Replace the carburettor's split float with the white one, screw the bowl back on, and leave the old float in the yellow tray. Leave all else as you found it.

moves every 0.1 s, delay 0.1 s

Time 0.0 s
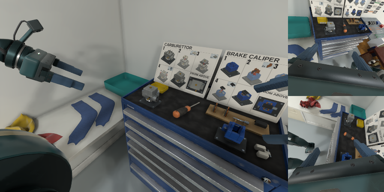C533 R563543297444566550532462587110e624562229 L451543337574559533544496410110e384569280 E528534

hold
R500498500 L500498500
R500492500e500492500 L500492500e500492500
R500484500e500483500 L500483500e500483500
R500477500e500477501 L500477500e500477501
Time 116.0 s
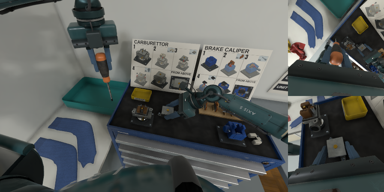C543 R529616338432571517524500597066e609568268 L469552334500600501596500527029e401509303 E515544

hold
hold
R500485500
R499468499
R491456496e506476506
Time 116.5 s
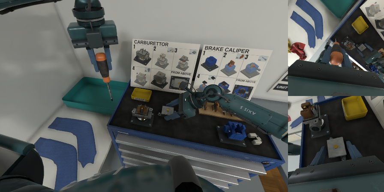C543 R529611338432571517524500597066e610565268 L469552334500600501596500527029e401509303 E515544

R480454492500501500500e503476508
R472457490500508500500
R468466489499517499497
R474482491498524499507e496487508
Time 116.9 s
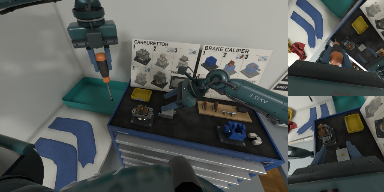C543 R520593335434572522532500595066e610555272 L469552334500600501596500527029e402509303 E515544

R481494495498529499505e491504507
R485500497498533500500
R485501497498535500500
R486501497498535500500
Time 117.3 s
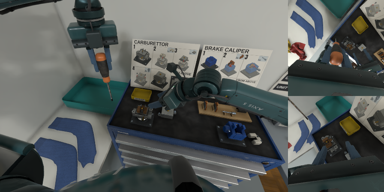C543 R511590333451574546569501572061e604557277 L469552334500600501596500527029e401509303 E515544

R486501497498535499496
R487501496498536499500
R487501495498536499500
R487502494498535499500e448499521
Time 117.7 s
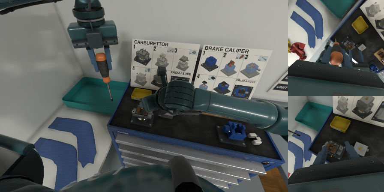C543 R505590331481576562596501528057e586561286 L469552334500600501596500527029e401509303 E515544

R488502492498534499497e449485520
R490501493498529499500e457479516
R492501494499521499500e468482510
R496501497499512500500e482488505
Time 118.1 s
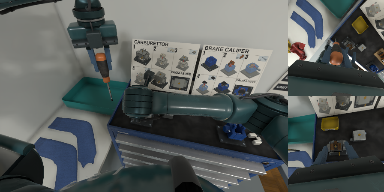C543 R500591328511577563599500483054e568554293 L469552334500600501596500527029e402509303 E515544

R499500499e494494502
Re499500500
hold
hold
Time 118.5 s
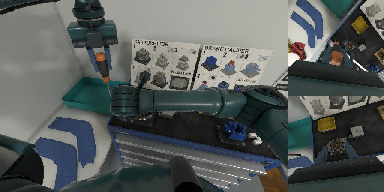C543 R499591328515578561597500476054e566553293 L469552334500600501596500527029e401509303 E515544

L500500500
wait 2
R501509506e502495501
R502518512500499500500e503492501
R502520511e502491501
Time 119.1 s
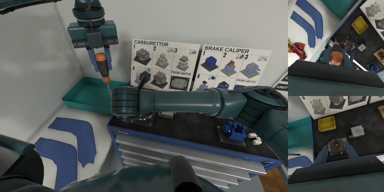C543 R500593329515578561597500476054e567551294 L469552334500600501596500527029e402509303 E515544

R501517506e501492501
R500511502e499495501
hold
hold
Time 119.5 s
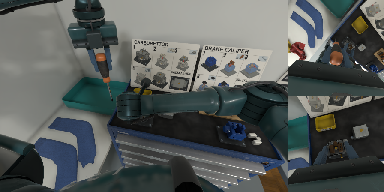C543 R500600332514577562597500477054e567549294 L469552334500600501596500527029e402509303 E515544

R500499500500500500482
hold
R500500500
hold
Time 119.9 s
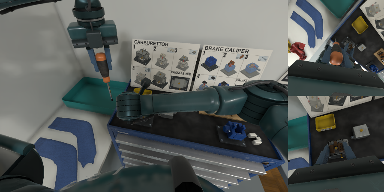C543 R500599332514577562597500477042e567549294 L469552334500600501596500527029e402509303 E515544

hold
hold
R500487500
R500476504
R500481522
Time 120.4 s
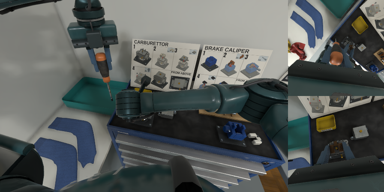C543 R500594332514578562597500477041e567546294 L469552334500600501596500527029e402509303 E515544

R499494542
R499506553500498500500
R498513556500496500500
R498521554501492500500
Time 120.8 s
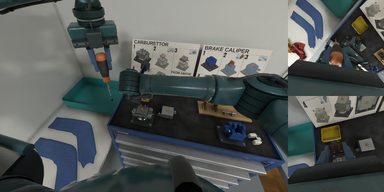C543 R500595353513578561598499479041e563546295 L469552334500600501596500527029e402509303 E515544

R497526550501489500500
R498524540501490501500
R498518528501492501500
R499510514501495500500
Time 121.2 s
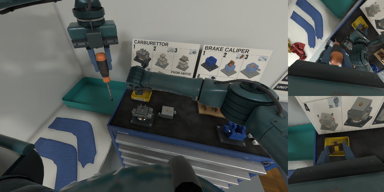C543 R499605370505578563600500492041e558551294 L469552334500600501596500527029e402509303 E515544

hold
hold
R500500500
hold
hold
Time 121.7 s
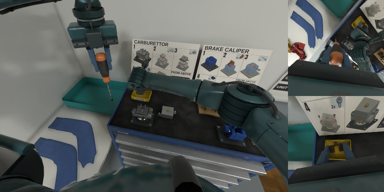C543 R499606371504577563600500494041e558551294 L469552334500600501596500527029e402509303 E515544

R500500500
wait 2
R500509498
R500518495
R500520496
R500516499
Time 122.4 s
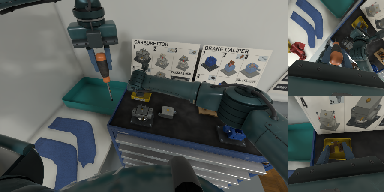C543 R499611370504578563600500494041e558554294 L469552334500600501596500527029e402509303 E515544

R499510500
hold
hold
hold
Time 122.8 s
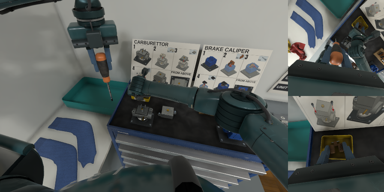C543 R499614370504577563600500494041e557556293 L469552334500600501596500527029e402509303 E515544

R501500500500500500514
R501500500500500500511
R500500500
hold
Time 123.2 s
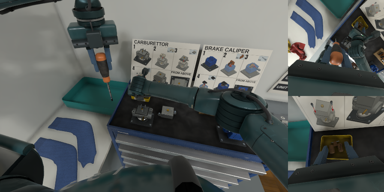C543 R499614370504577563600500494052e557556293 L469552334500600501596500527029e402509303 E515544

hold
hold
R500486500
R501470499
R508459496499503501500
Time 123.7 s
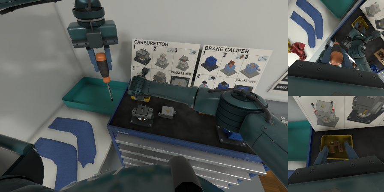C543 R499610370504577563600500494052e559553294 L469552334500600501596500527029e402509303 E515544

R517456491499506502500
R530464484498511503500
R542477478496515503500
R549489475495517503500e539490494
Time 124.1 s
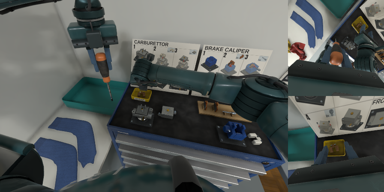C543 R508594365508579561598503482052e571545294 L469552334500600501596500527029e402509303 E515544

R551496473496518504500
R551500472496519504500
R551500472495519504500
R551500472495519504500
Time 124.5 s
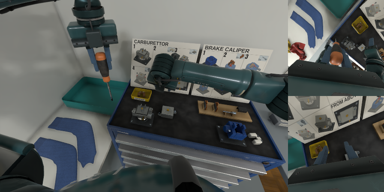C543 R530591353519583552590507457052e588544289 L469551334500600501596500527029e402509303 E515544

R551499471495519504500
R551499471495519504500
R550500471495519504500
R550500471495519504500
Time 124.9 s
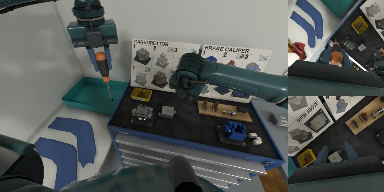C543 R551590341526587541575509434052e604545280 L469551334500600501596500527029e402509303 E515544

R550500472495519504500
R550500472495519504500e530498471
R550499471495519504500e530497468
R549499471495518504500e528499466
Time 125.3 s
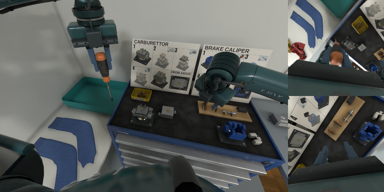C543 R572590328530592527553508415052e617545267 L469552334500600501596500527029e401509303 E515544

R548499471495518504500e526500464
R548499471495518504500e523496464
R548499472496518504500
R547502472496518504500
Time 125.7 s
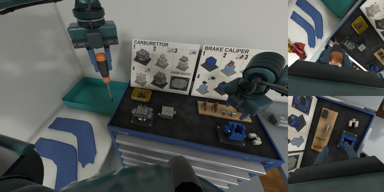C543 R593589316529595513528505404052e628544251 L469552334500600501596500527029e402509303 E515544

R544509474496517504504
R533526481497513503500
R519540489498508502500
R508539495
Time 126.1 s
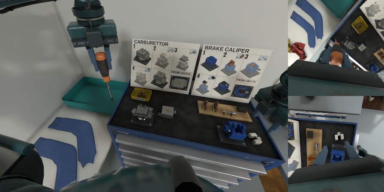C543 R609597306526597503506501400056e632546239 L469551334500600501596500527029e401509303 E515544

R503529499
R500515500
R499505500500500500503
hold
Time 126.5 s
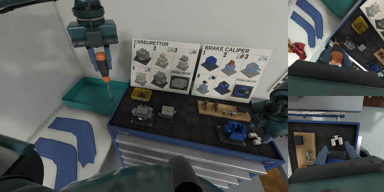C543 R611607305526597502505500400056e632549238 L469551334500600501596500527029e402509303 E515544

hold
R500499500500500500495
hold
hold
